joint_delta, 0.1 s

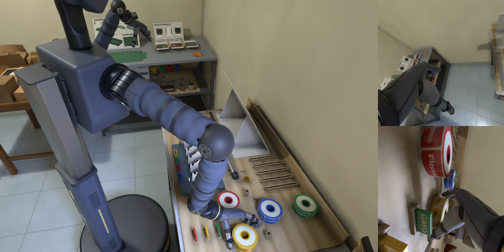R joints 32 89 -122 102 -32 -69 111, 150 -655 33, -13 -73 -67, 99 -17 0, 96, tips 15 -15 122, 22 110 123, 3 115 124, -14 119 117, -31 111 98. L joints 52 39 -13 115 46 -115 28, 528 295 421, 0 0 -100, -100 0 0, 96, tips 15 12 123, 21 -106 124, 4 -106 125, -13 -107 122, -28 -104 102. Torso joints 788. Base. Camera -305 -808 891, 58 53 -62, 67 -75 -1

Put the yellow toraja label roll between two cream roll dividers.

Rt501507502i500499500m500488502r500500500l499500500 B500500500
